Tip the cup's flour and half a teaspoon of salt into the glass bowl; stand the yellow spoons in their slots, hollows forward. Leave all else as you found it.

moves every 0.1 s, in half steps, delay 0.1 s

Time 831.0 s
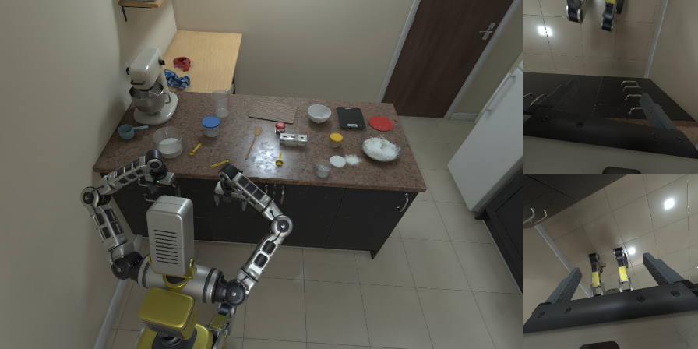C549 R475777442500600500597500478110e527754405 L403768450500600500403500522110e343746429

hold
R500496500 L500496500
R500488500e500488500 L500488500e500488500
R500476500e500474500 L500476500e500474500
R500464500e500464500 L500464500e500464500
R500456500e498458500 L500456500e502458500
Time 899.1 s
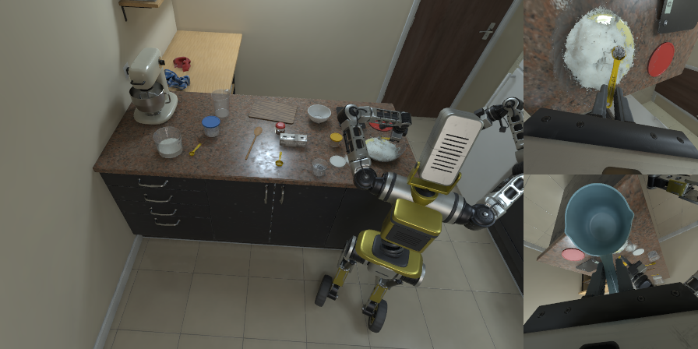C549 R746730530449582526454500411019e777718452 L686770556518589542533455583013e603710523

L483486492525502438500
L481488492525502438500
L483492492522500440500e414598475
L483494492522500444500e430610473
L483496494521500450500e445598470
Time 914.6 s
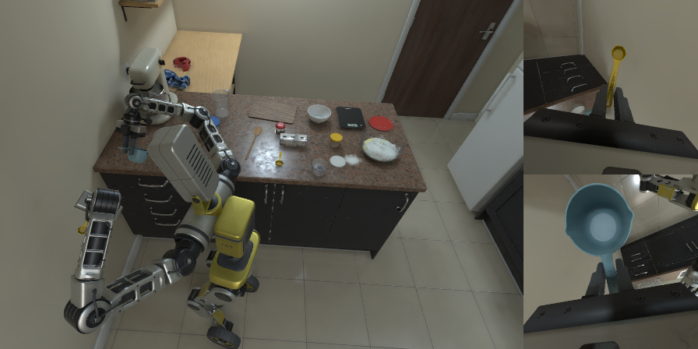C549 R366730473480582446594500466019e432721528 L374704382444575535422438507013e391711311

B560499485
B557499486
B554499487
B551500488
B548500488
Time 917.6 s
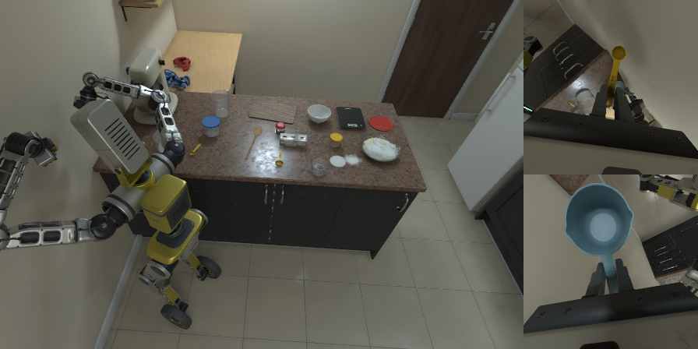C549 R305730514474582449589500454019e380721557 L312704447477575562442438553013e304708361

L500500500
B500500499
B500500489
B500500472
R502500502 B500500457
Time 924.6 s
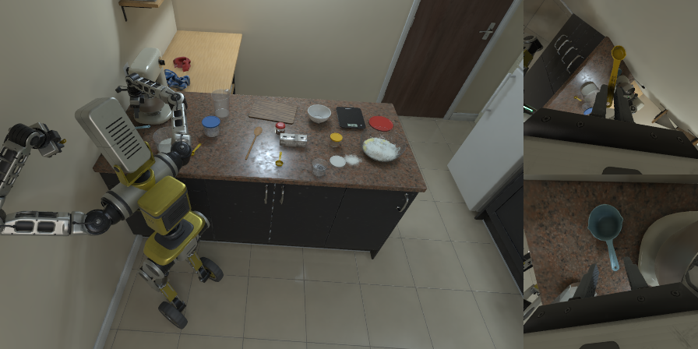C549 R331770595483598497479500598046e402725561 L314704459486575565450438560013e295708374

R500496500
hold
hold
B498500503
B493500510
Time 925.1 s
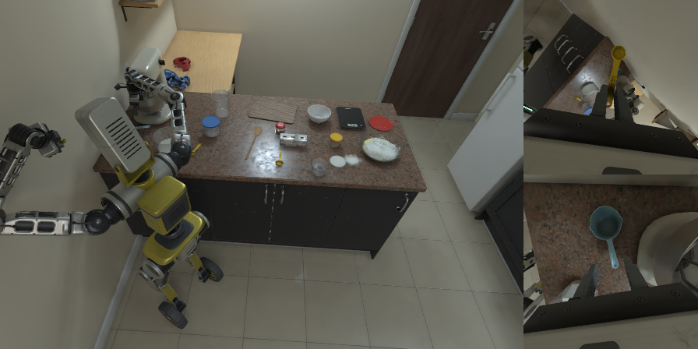C549 R331767595483599497479500598046e402724561 L314704459486575565450438560013e295708374

B486500520
R500498498 B478499531
B471499541
B465499550
R500500498 L500500496 B460498558
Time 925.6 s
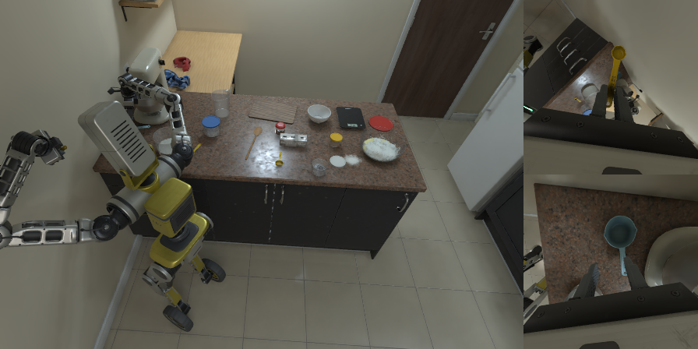C549 R325768586484599495472500596046e398724556 L318704450481575564446438557013e308708361

R498500498 B455497565
B450497571
B447496576
R500498498 B445496579
B445496580
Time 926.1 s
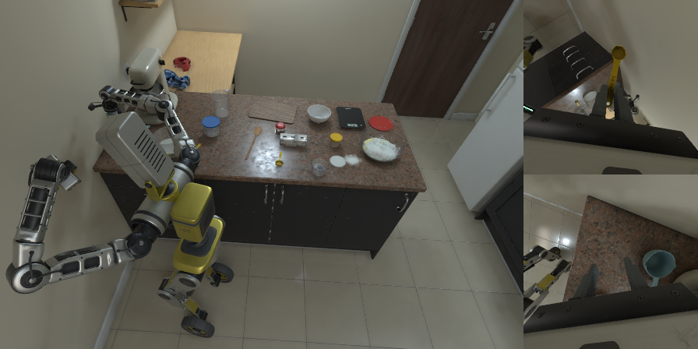C549 R312768550486599491448500585046e391724542 L342704416465575557433438540013e352708330

B445496579
B446496578
B448496575
B451496571
R500500502 B455497565
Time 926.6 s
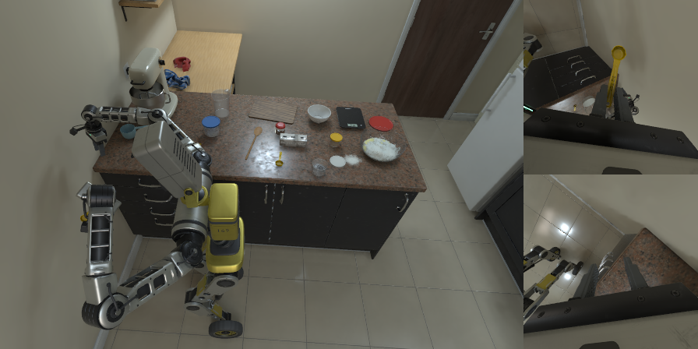C549 R310767509489599487425500566046e387724523 L378704389450574544424438519013e413708310

B460498557
B466499549
R500502502 L498500502 B473499540
B479499531
B486500520
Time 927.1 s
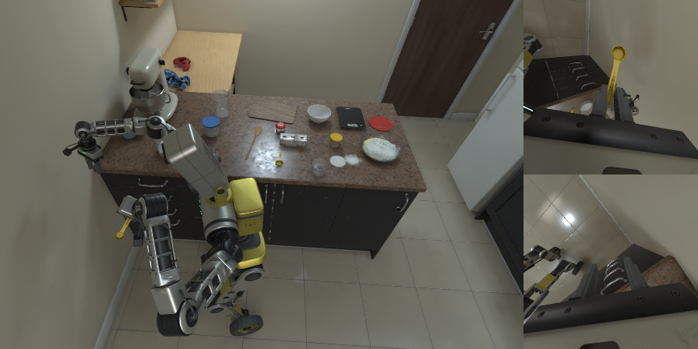C549 R315767482491599485414500551046e388724511 L404704378442574534422438504013e456708306

R498500502 L498500502 B493500509
R498500502 B493500496
R498502502 B484500482
B469501468
R507496507 L508498505 B455502456
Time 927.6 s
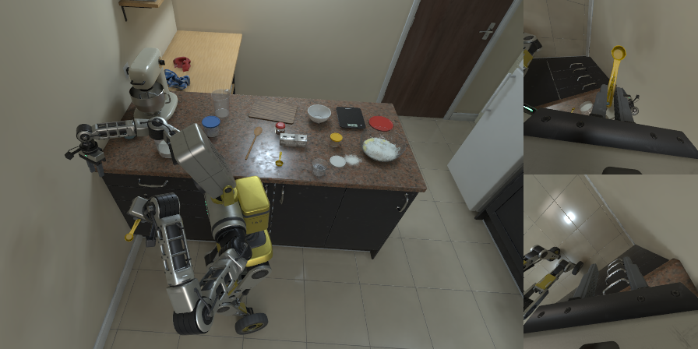C549 R320768480492599485412500548046e393724512 L412704378442575532421438502013e464708308

B445503446
L502498502 B440503441
B439503439
B441503442
B448503448
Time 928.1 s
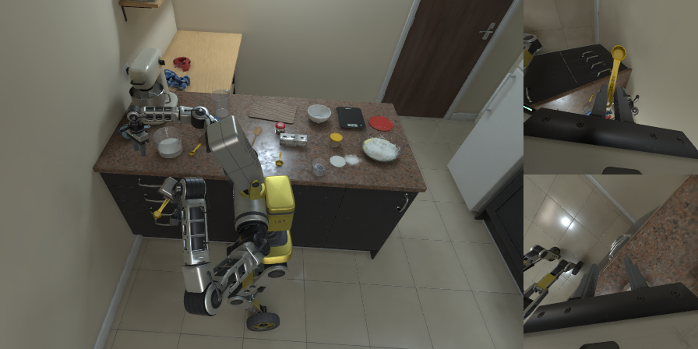C549 R363767517489599487424500565046e440724533 L433704399449575543423438517013e469708320

B458502458
L496502498 B471501470
B485500485
R494504497 L496502498
hold
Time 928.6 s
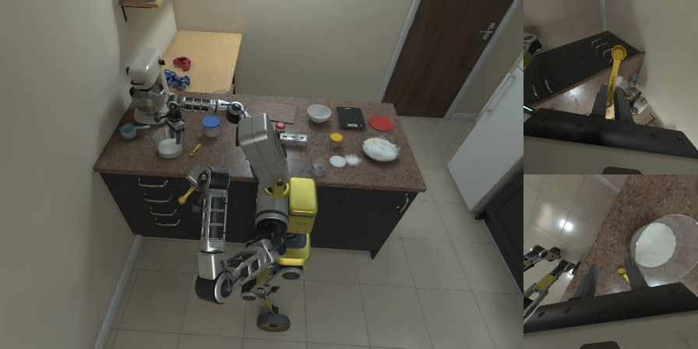C549 R397767537487598489433500575046e475724543 L450703411455575549427438528013e474708327

hold
R502498500
hold
hold
R500500500500498500504
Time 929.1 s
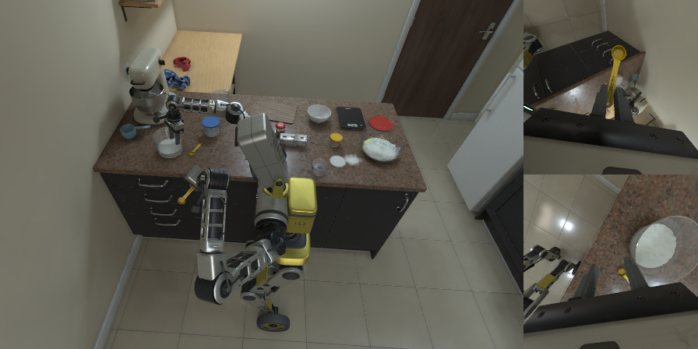C549 R396767537487599489433500574046e474724542 L449704410455575549427438527013e474708327

R504502502504484500500
R505506507508470501500
R507508509512456501500
R509510509516446500500
R513510509516440500500
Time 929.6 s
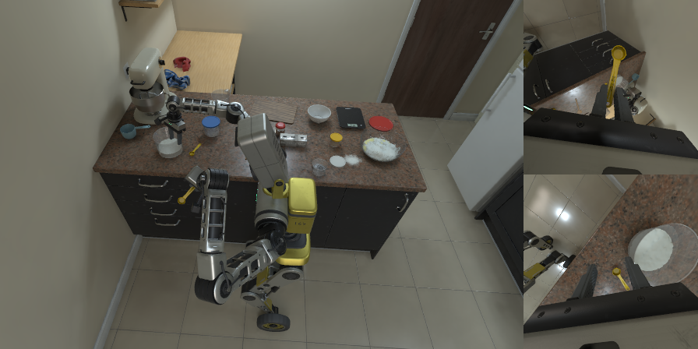C549 R397768538489599491419496559050e475725543 L449704410455575549427438527013e474708327

R513510511516438498504
R513510511516436498500
R511512509515436495503
R511510511515436493500
R511510511515436493500
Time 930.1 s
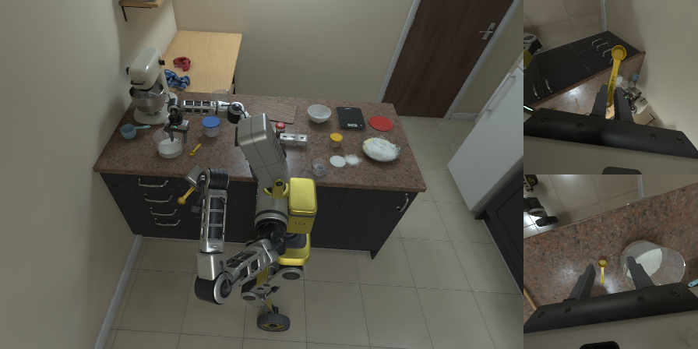C549 R400771540493600501400493504057e476726544 L449704410455575549427438528013e474708327

R513510509513436491500
R513510511513436491505
R511510511513436489500
R511512511511436487500e504498500
R511512509511436487500e502494500
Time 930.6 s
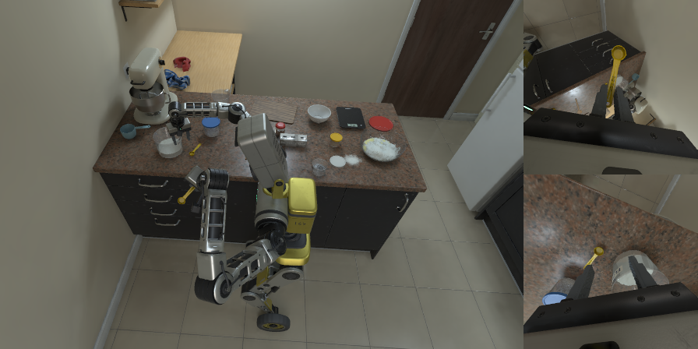C549 R404774543497599511416504446062e477726545 L449704410455575549427438528013e474708327

R511510509511438487505
R511508511510438485500
R513510511510438483500
R513512511510438481500
R513512509508438481504
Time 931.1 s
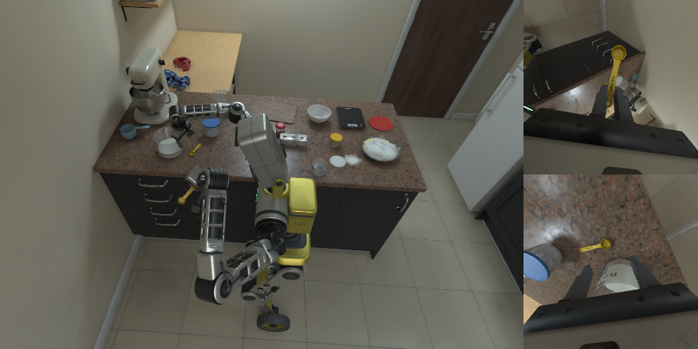C549 R407777546502598521461520410067e477726545 L449704410455575549427438527013e474708327

R511510509506438481500
R513510511506438479500
R513512511506438477500
R513514509506438477500
R513514511507440475500
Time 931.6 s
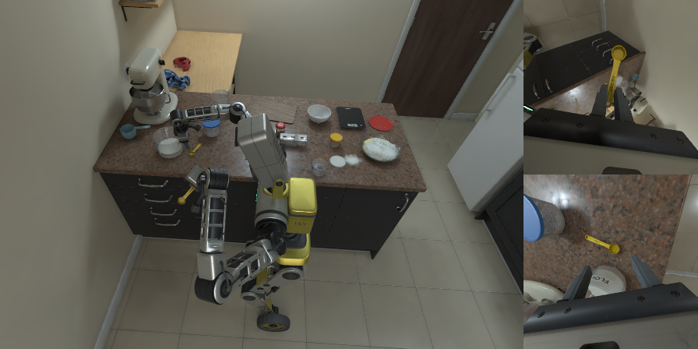C549 R410780549506595529521527406071e478727546 L449704410455575549427438528013e474708327

R513516511505440472500
R511516509503440472500e500500500
R511516509503442472500e502498500
R511516509503444472500e500500500
R511518509503448472500e500502500
